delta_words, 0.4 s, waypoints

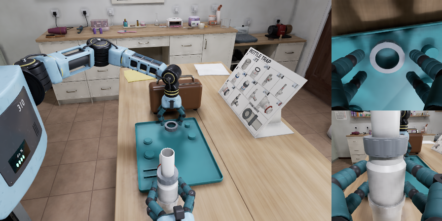R 3 468 341, -17 0 99, 99 1 17, 46, tips 19 -32 131, 19 31 131, -19 31 131, -19 -32 131. L 21 560 766, 0 100 0, 100 0 1, 62, tips 19 39 131, 19 -39 131, -19 -39 131, -19 39 131. Base. Camera 608, 0 55 83, 100 1 0

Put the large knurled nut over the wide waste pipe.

R near 1 tipaway 0 close 15t500522495i500466486m500466486r500535487 L right 1 down 28 away 1 tipaway 0 open 1t500500500i500499500m500500500r500500500 B500500500
